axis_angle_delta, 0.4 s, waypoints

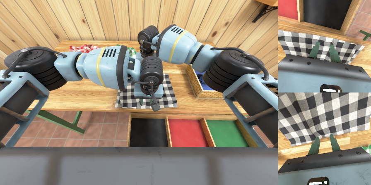R 638 -40 850, 7 0 -100, 2 100 0, 34. L 430 -36 844, 7 1 -100, 3 100 1, 34. Base. Head 0 55. Camera 203 0 1247, 57 0 -82, 0 -100 0

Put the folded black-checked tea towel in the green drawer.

right position: 0.1 -0.4 -3.6; rotation: 0.26 0.97 -0.02 1.9
left position: -0.4 -0.3 -2.7; rotation: -0.44 0.02 0.90 1.1
